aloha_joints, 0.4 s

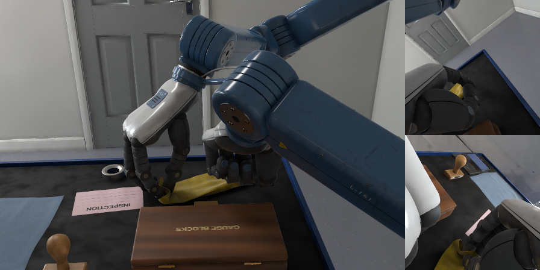R joints 59 10 -66 88 36 -77 44, 766 157 20, -6 3 -100, 91 41 -4, 0, tips 22 61 174, 30 80 177, 6 78 176, -18 78 173, -39 80 155. L joints 30 44 -24 109 86 -89 -49, 611 243 33, 0 -2 -100, -2 100 -2, 0, tips 47 -111 134, 41 -156 173, 8 -57 90, -14 -54 83, -31 -53 77. Torso joints 467. Camera 702 853 453, -1 -90 -43, -100 3 -2
[0.531, 0.776, -0.428, 1.904, 1.509, -1.560, -0.852, 0.00, 0.047, -0.111, 0.134, 0.041, -0.156, 0.173, 0.008, -0.057, 0.090, -0.014, -0.054, 0.083, -0.031, -0.053, 0.077, 1.037, 0.166, -1.146, 1.530, 0.632, -1.351, 0.760, 0.00, 0.022, 0.061, 0.174, 0.030, 0.080, 0.177, 0.006, 0.078, 0.176, -0.018, 0.078, 0.173, -0.039, 0.080, 0.155, 0.467]

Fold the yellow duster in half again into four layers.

[0.531, 0.776, -0.428, 1.906, 1.508, -1.560, -0.850, 0.00, 0.047, -0.111, 0.134, 0.041, -0.156, 0.172, 0.008, -0.057, 0.090, -0.014, -0.054, 0.083, -0.031, -0.053, 0.077, 1.051, 0.169, -1.132, 1.555, 0.648, -1.386, 0.762, 0.00, 0.024, 0.074, 0.168, 0.029, 0.071, 0.174, 0.006, 0.078, 0.176, -0.018, 0.077, 0.173, -0.039, 0.080, 0.155, 0.467]
